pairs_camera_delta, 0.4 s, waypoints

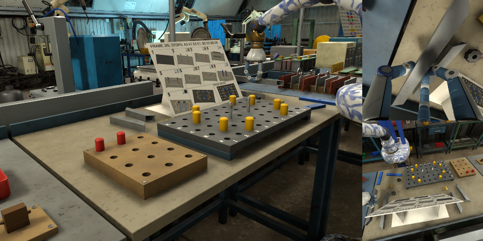R 360 -198 1388, 2 96 29, -72 22 -66, 16, tips 0 -26 146, 7 10 142, -5 10 142. Base. Camera 298, -2 -96 -29

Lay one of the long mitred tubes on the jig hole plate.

position x=+4 y=-29 z=-54 rotation rx=-0.1 ry=+8.0 rz=+2.2 grip=-15 thumb thumb_x=+0 thumb_y=+24 thumb_z=-11 index index_x=-14 index_y=-14 index_z=-12 middle middle_x=+15 middle_y=-15 middle_z=-13 | base forward=+0 left=+0 turn_left=+0.0
